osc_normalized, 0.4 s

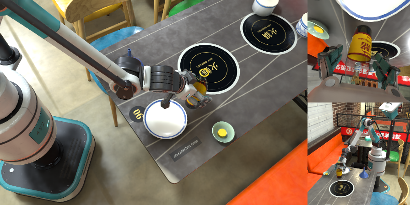R 732 188 103, 53 41 -74, -62 79 0, 100. Camera 625 -322 918, -5 46 -88, 98 18 4

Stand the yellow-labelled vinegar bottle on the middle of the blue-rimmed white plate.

[0.000, -0.001, -0.001, -0.002, 0.003, 0.000, -0.04]
